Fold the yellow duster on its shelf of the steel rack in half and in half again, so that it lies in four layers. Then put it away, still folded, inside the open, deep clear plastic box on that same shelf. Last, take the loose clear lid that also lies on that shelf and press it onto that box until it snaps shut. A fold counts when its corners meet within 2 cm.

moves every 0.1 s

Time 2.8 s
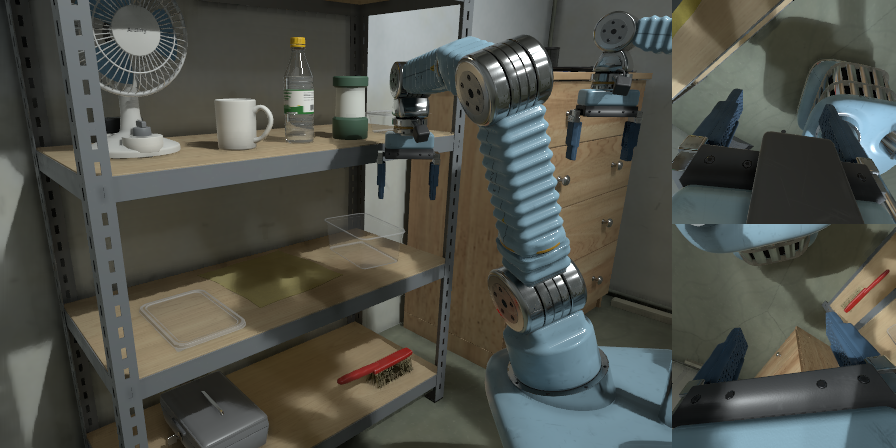C517 R627543491500600500400500508094e687502441 L534565497500600500600500492094e553505419

R501499499 L501498499
R501500499 L501500499
R501505499e500507500 L500505499e500507500
R500512499e500514500 L500512499e500514500
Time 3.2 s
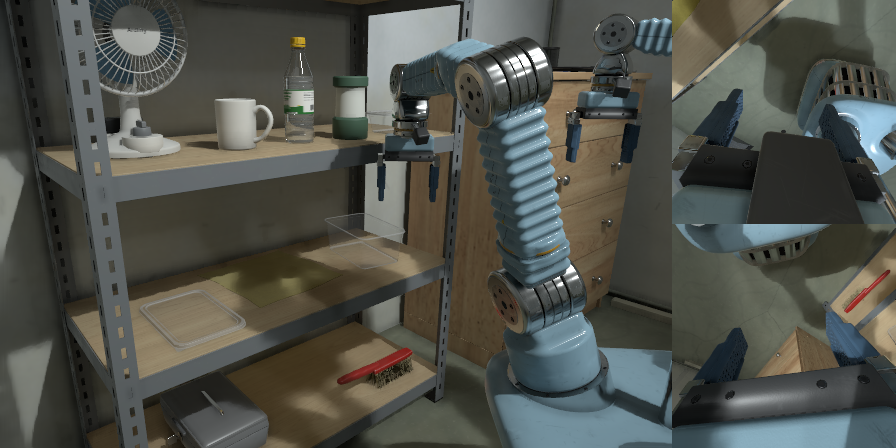C517 R628545491500600500400500508094e687502441 L534567497500600500600500492094e553506419

R500519499e500520500 L500518499e500520500
R500524499e501521499 L501523500e500521500
R501526499e501522499 L501525499e500522500
R501523499e501522500 L501523499e500522500
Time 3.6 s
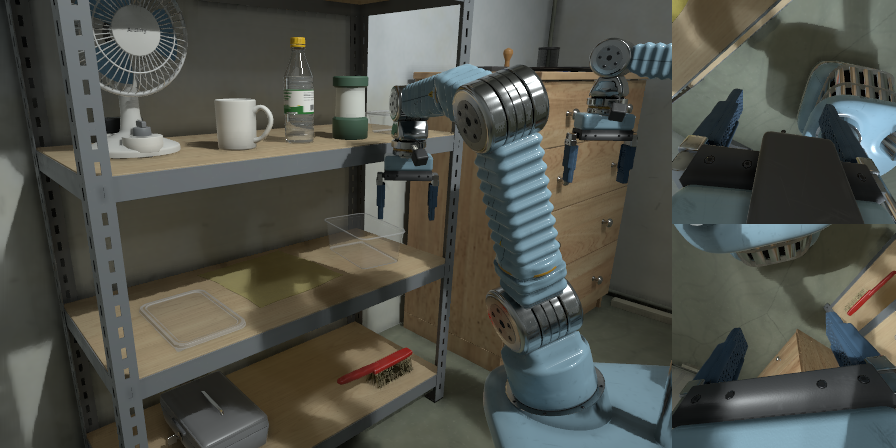C517 R627556491500600500400500508094e687511440 L534577497500600500600500492094e553514419

R501519499e500522500 L500520499e500522499
R501519499e500522500 L500519499e500522500
R501520499e500522500 L501520499e500522500
R501520499e500522500 L501519499e500522500
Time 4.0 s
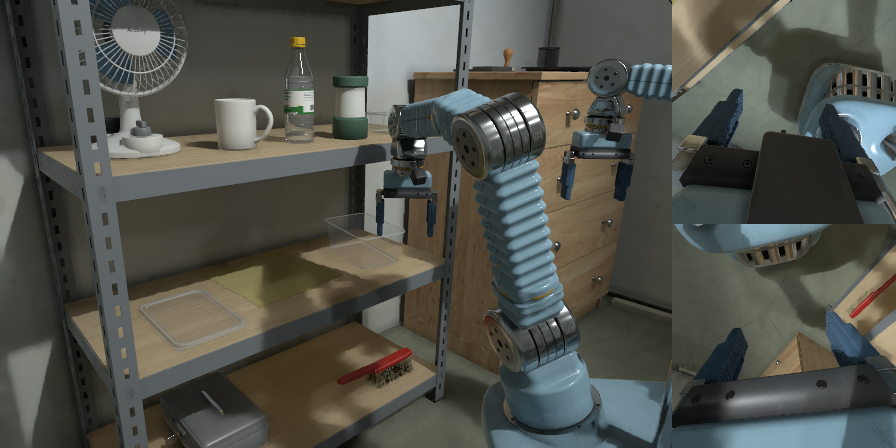C517 R627564491500600500400500508094e687520440 L534586497500600500600500492094e553523419

R500521499e500522500 L501521500e500522500
R500520499e500522500 L500519500e500522500
R500521500e500522500 L501521499e500522500
R501520499e500522500 L501519499e500522499
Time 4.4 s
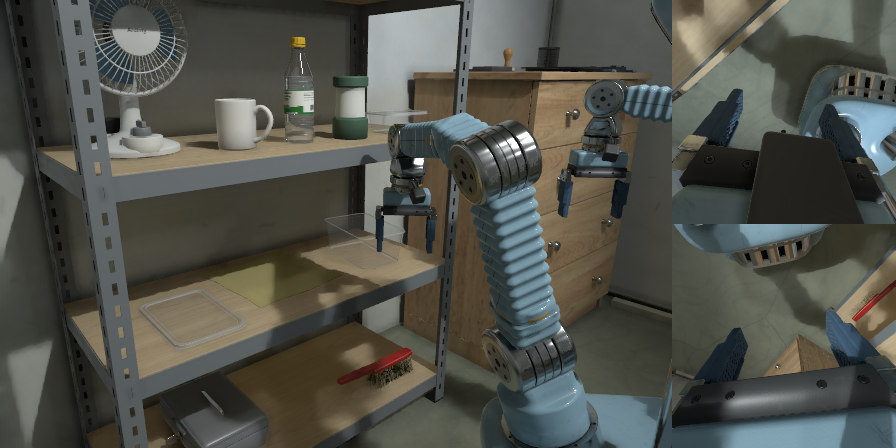C517 R627574491500600500400500508094e687529440 L534595497500600500600500492094e553532419

R501519499e500522500 L501519499e500522500
R501516499e499522500 L500516500e500522500
R500511500e499518501 L500511499e500518500
Re499509501
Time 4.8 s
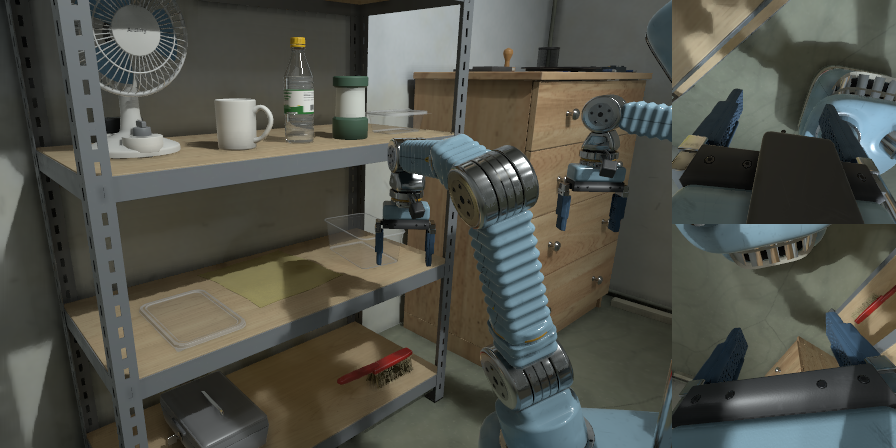C517 R627580491500600500400500508094e687538441 L534601497500600500600500492094e553541419

hold
R501499499
hold
hold
R499500500501498500462 L498500502502499500500
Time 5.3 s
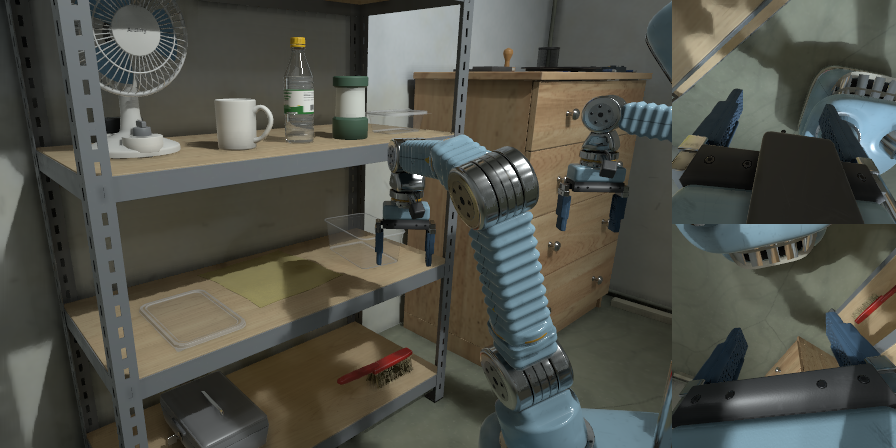C517 R627580491500600500400500508094e687538441 L534601497500600500600500492094e553541419

R490505504507490500500 L484505510510493502500
R481511509513481499500 L468511518519487503500
R475514511517476499500 L458514523525484504500
R474514512517474499500 L456513524527483504500
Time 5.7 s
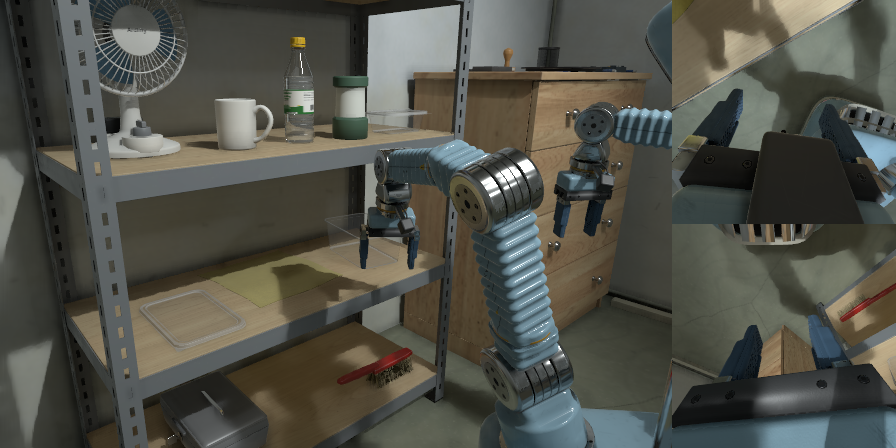C517 R621584495500599514401502486056e685538440 L524605503496598521600503507094e554542416

R474513512517474499500 L455512523526482505500
R473513511517474499500 L454511522524482505500
R473513511518474499500 L452510522521481505500
R472512511518474499500 L450509521517480504500
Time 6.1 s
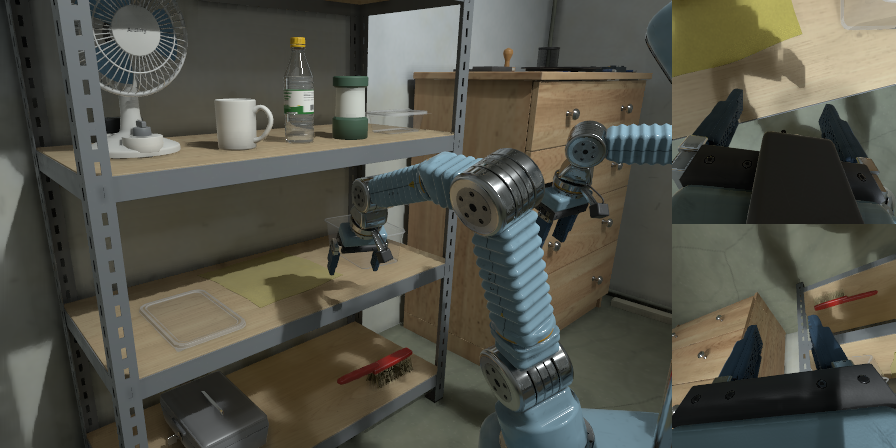C517 R610590500493593536413511453056e684538439 L505611513481586548594502533094e554542417

R472512511517474500500 L447508520512479504500
R472512510517475499500 L445507519507478504500
R471513510517474499500 L444507519505478503500
R470512509517474499500 L447507518504480503500
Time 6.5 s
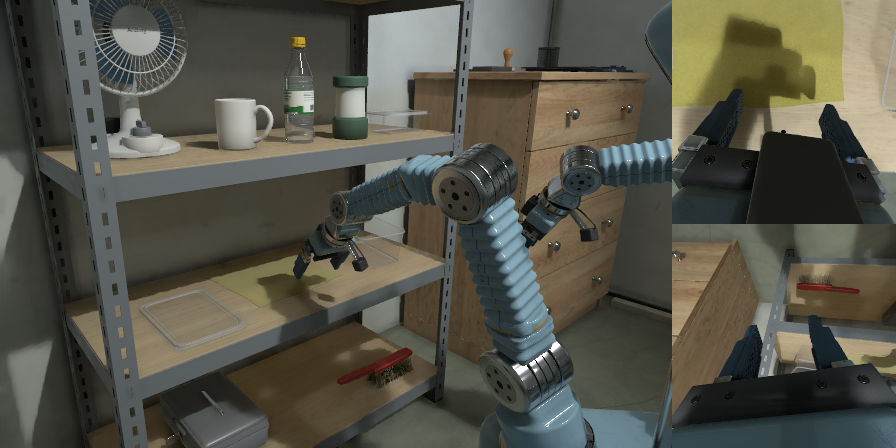C517 R598595504478583552435527429056e682538440 L483615521463579549580500560094e549542431

R469512509518474498500 L456510517503484502500
R468512508518475498500 L468512515502489502500
R467512508517475498500 L483509509
R466512508517475497500
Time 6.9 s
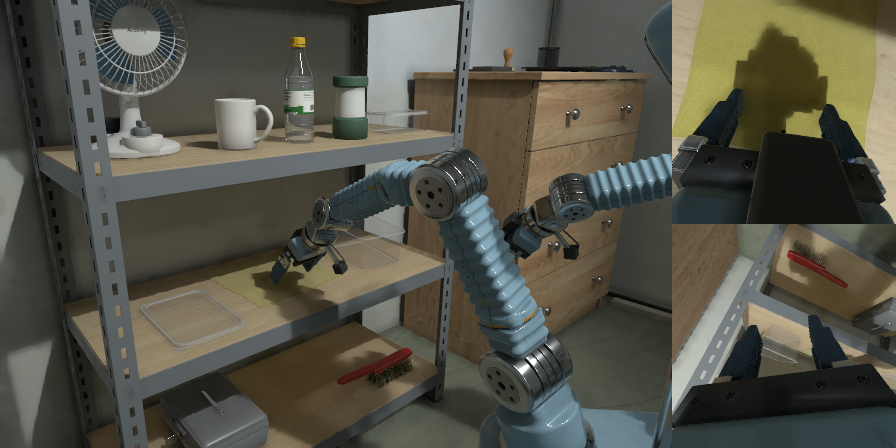C517 R585601508461570559463547420056e678538442 L469620527454577545570500572094e543545443

R464512508518475496500
R462512508519476496500
R460512508519477495500
R458512507519477494500
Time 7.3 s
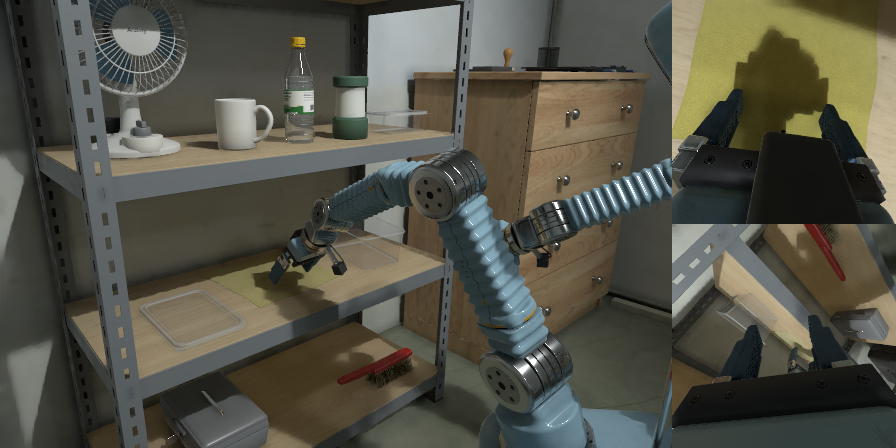C517 R569607512445558560494569428056e668540446 L469620527454576545570500572094e543545443

R456512507520478493500
R454513507520478493500
R453513506520478493500
R455512507519479493500
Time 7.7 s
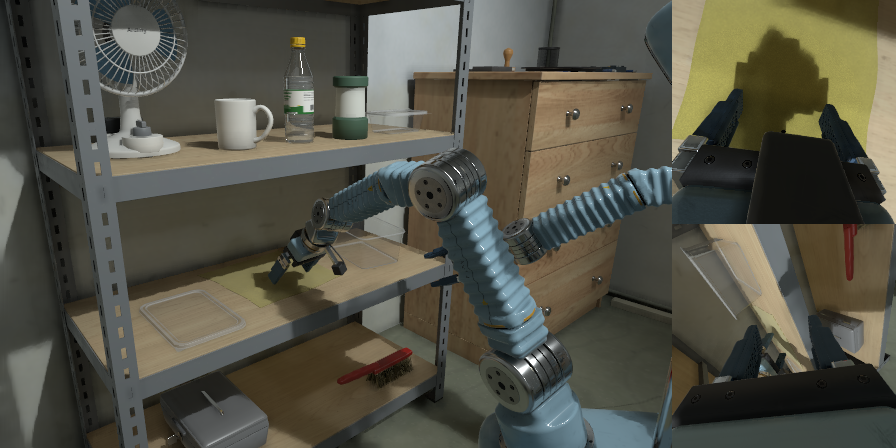C517 R550613515433549555522584451056e654546454 L469620527454576545570500572094e543545443

R471507504513487496500
hold
R499497500
hold
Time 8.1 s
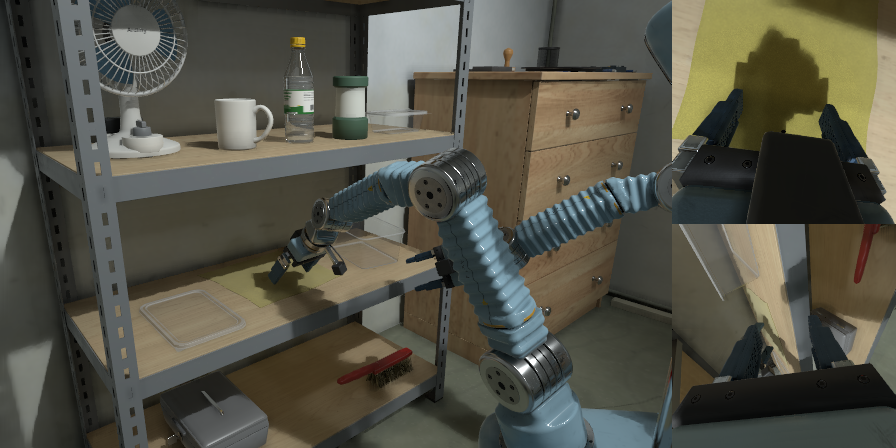C517 R543615516428546553530588464056e650549459 L469620527454576545570500572094e543545443

R500498500
hold
hold
R501497499500499500500 L501496499
R501496499
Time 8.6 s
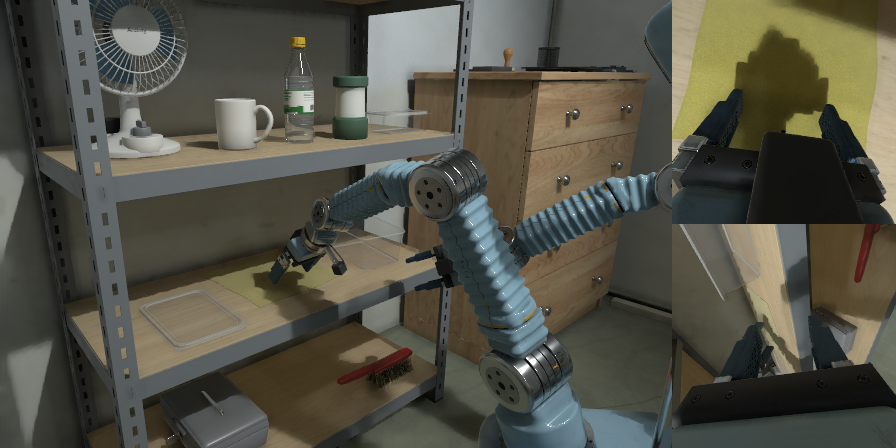C517 R543615516428546552531588464056e651549459 L469620527454576545570500572094e543545443

hold
R500498500
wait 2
L500499500
L500501500
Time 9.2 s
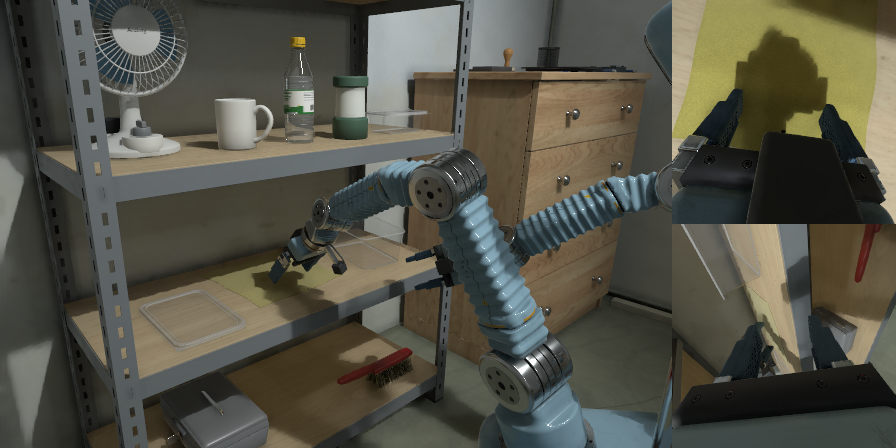C517 R543615516428546552531588464056e651549459 L469620527454576545570500572094e543545443

L500503499500499500500
L501504499
L501504499
L501504499
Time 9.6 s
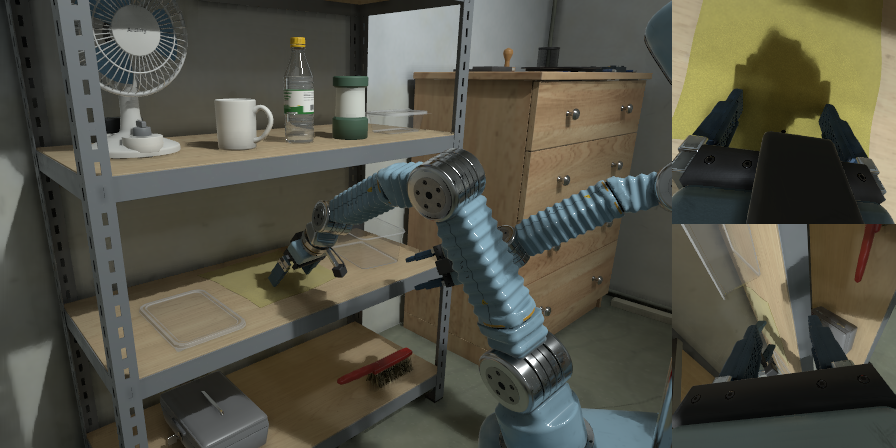C517 R543615516428546552531588464056e651549459 L469622527453576544569500572094e543545444

L500504499
L500504499
L501504499
L501504500
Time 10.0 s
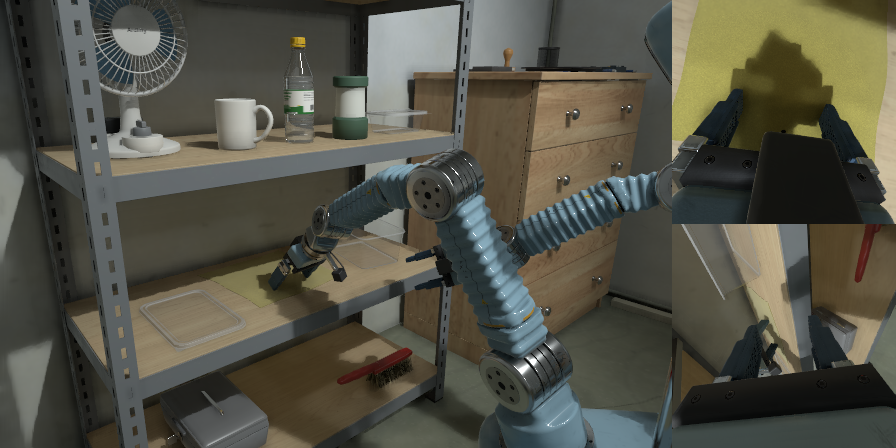C517 R543615516428546552531588464056e651549459 L469624527453576545569500572094e542545444

L500498500
hold
hold
hold
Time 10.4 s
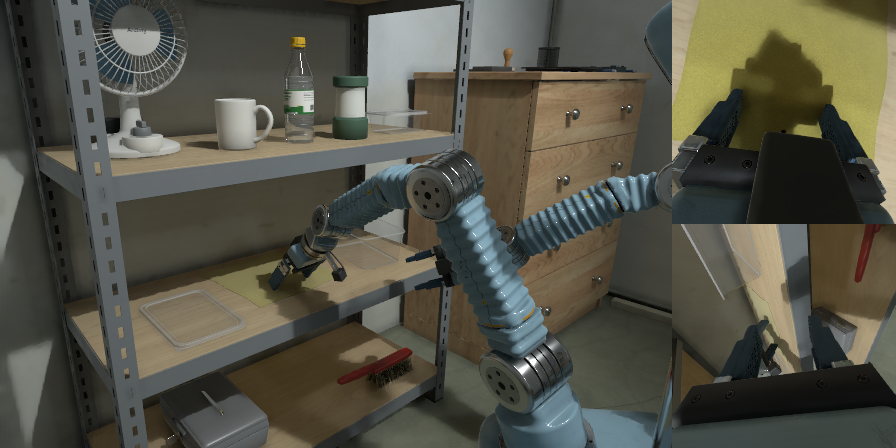C517 R543615516428546552531588464056e651549459 L469624527453577544569500572094e542545444

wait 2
L501499500
L503499498
L511499493500501500500
L519499487500502500500
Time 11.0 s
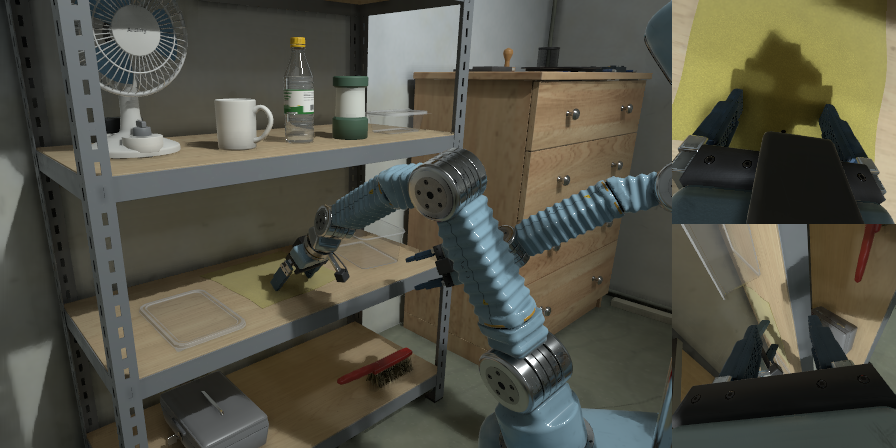C517 R543615516428546552531588464056e651549459 L471624525454576545570500572094e543545443

L524499484499503500500
L524499483499503500500
L524499483
L524499483500502499500
